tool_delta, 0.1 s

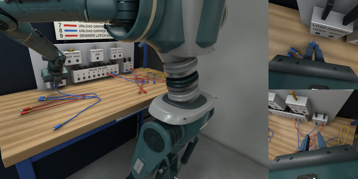R 52 109 1095, -53 82 21, 37 0 93, 26. L -421 302 755, -39 83 40, 73 2 68, 11. Base. Camera 345, 1 38 93, 100 -3 0

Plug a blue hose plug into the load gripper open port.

R500500500 L503502498500499500489
